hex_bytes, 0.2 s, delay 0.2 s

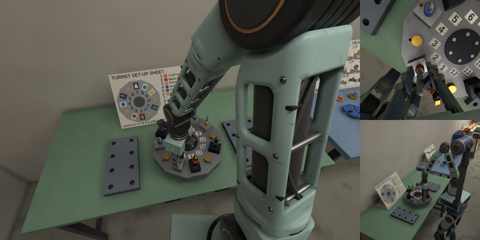R -4 614 321, 0 100 0, 42 0 91, 33. Base. Camera 724, 0 76 65, 100 0 0

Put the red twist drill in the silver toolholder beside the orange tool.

8027FE656800800800C2A800800800
